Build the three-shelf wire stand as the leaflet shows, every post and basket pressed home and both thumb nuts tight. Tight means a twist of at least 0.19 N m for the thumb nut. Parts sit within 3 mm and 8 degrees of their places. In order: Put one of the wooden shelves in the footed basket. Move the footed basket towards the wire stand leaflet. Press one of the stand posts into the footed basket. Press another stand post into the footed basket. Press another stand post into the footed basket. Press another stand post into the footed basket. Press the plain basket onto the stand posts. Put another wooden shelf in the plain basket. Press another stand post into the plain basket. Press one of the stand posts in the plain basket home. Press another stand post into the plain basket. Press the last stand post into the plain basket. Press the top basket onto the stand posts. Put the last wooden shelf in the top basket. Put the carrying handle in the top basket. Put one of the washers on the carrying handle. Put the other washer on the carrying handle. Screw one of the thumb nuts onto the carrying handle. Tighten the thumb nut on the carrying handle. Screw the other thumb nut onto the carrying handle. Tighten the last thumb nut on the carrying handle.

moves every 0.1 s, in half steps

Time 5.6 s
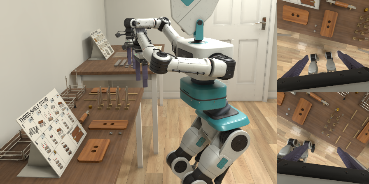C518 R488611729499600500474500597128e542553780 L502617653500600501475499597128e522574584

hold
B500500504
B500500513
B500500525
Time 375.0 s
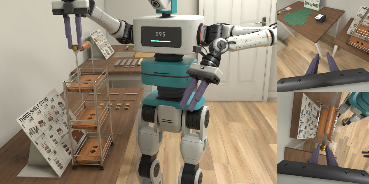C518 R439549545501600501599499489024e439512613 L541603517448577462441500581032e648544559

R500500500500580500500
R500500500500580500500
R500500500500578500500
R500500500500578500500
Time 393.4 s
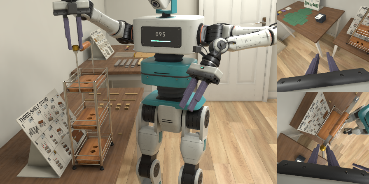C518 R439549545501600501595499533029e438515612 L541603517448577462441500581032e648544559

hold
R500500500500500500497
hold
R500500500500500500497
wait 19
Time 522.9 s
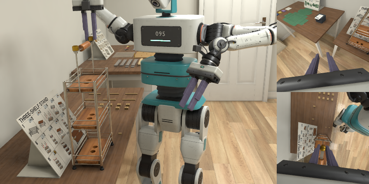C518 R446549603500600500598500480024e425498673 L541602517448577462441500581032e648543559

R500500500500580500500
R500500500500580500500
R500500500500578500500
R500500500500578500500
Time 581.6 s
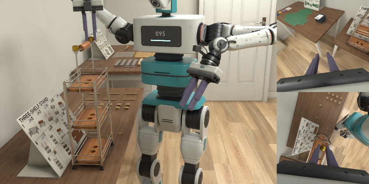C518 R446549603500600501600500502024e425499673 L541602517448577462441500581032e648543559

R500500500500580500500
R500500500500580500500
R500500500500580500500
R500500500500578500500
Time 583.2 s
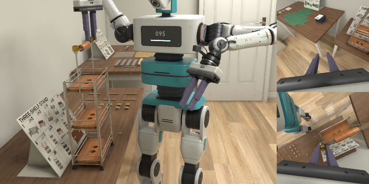C518 R445549602500600499428499430024e445484678 L541602517448577463441500581032e648543559

R500500500500538500497
hold
hold
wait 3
R500500500500500500515
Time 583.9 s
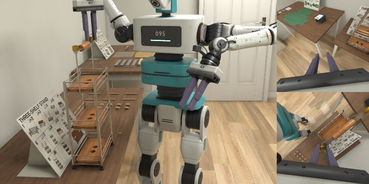C518 R445549603500600499418499443024e445484678 L541602517448577462441500581032e648543559

R500500500500500500514
hold
hold
hold
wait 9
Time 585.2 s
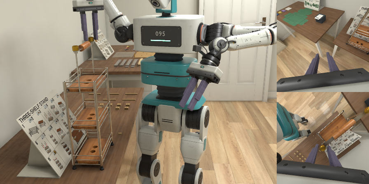C518 R445549603500600499418499443038e445484678 L541602517448577462441500581032e648543559

R500500500500490500500
R500500500500466500500
R500500500500446500500
R500500500500440500500
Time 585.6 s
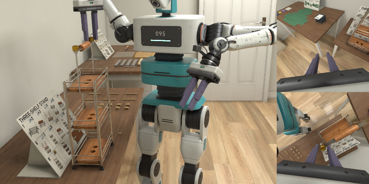C518 R446549602500600499433499426038e442486678 L541602517448577463441500581032e648543559

R500500500500440500500
R500500500500438500500
R500500500500438500500
R500500500500440500500
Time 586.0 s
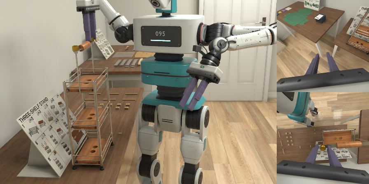C518 R446549602500600499473499404038e436489677 L541602517448577462441500581032e648543559

R501500498500440500500
R500500500500438500500
R500500500500438500500
R500502500500440500500
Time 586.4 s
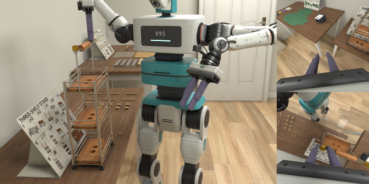C518 R446549602501600499519499402038e432493676 L541602517448577462441500581032e648543559

R500500500500440500500
R500500500500438500500
R500500500500438500500
R500500500502440501500
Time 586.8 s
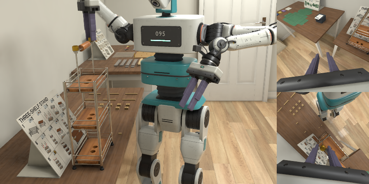C518 R446549602501600500561499421038e428496675 L541602517448577462441500581032e648543559

R498500499500440500500
R500500500500438500500
R500500500500438500500
R500500500500440500500
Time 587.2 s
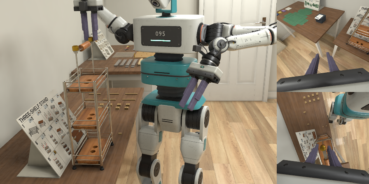C518 R446549602500600500590500457038e425498673 L541602517448577462441500581032e648543559

R500500500500440500500
R500500500500438500500
R500500500500438500500
R500500500500440500500
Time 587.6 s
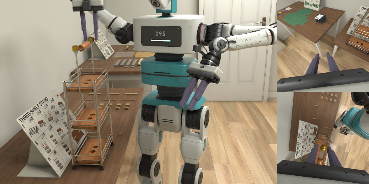C518 R446549603500600500600500502038e423501672 L541602517448577462441500581032e648543559

R500502500500440500500
R500500500500438500500
R500500500502438501500
R500500500500448500500
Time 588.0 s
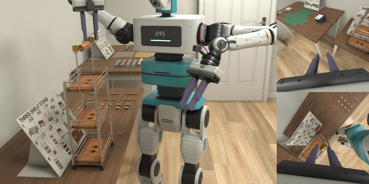C518 R446549603500600501589500546038e421503670 L541602517448577462441500581032e648543559

R500500500500472500500
hold
hold
hold
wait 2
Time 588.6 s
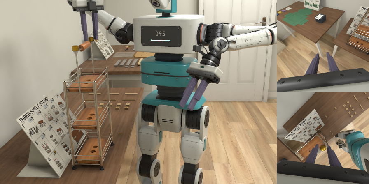C518 R446549603500600501582500557038e421503670 L541602517448577462441500581032e648543559

hold
R502500501500500500497
hold
hold
hold
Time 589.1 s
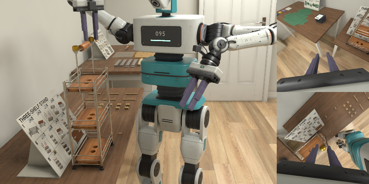C518 R446549603500600501582500557035e421503670 L541602517448577462441500581032e648543559

hold
R500500500500500500497
hold
R500500500500500500497
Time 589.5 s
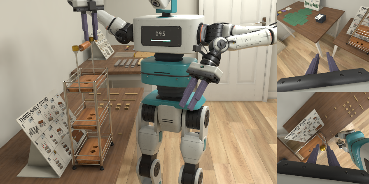C518 R446549603500600501582500557029e421503670 L541602517448577462441500581032e648543559

hold
R500500500500500500497
hold
R500500500500500500497
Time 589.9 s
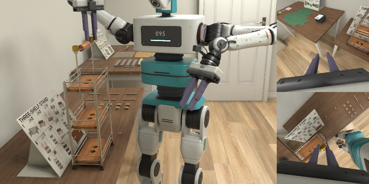C518 R446549603499600500582500557025e421503670 L541602517448577462441500581032e648543559

hold
R500500500500500500497
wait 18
R500500500500512500500
R500500500500544500500
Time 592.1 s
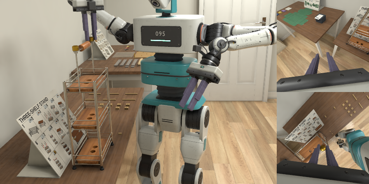C518 R446549603500600501586500550025e421503670 L541602517448577462441500581032e648543559

R500500500500570500500
R500500500500578500500
R500500500500578500500
R500500500498580499500
